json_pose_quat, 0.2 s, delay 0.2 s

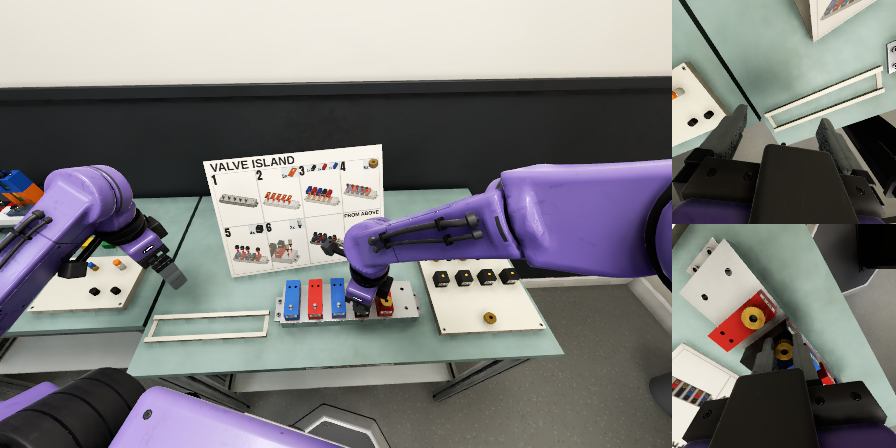R 375 23 79, 0 0 -100, -98 18 0, 23. L 312 437 148, 0 0 -100, -32 -95 0, 92. Base. Head 14 49. Camera 127 20 610, 64 16 -75, 25 -97 0
{"right": {"position": [0.375, 0.023, 0.079], "rotation": [0.001, 0.638, -0.770, -0.002], "gripper": 0.023}, "left": {"position": [0.312, 0.437, 0.148], "rotation": [0.001, -0.987, 0.162, 0.000], "gripper": 0.092}, "base": [0.000, 0.000, 0.000], "head": [0.249, 0.848]}

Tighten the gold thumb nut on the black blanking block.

{"right": {"position": [0.375, 0.023, 0.080], "gripper": 0.037}, "left": {"position": [0.311, 0.437, 0.148]}}
